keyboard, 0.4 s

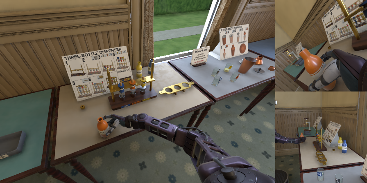R -173 554 325, -80 20 -56, -57 0 82, 76, tips 12 -5 104, 20 84 105, 5 84 105, -8 34 56, -18 33 50. Base. Head -23 43. Camera 615, 0 68 73, 100 0 0

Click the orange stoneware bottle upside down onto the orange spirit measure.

> x27 thumb 3 19 0 index -2 -15 1 middle -2 -14 1
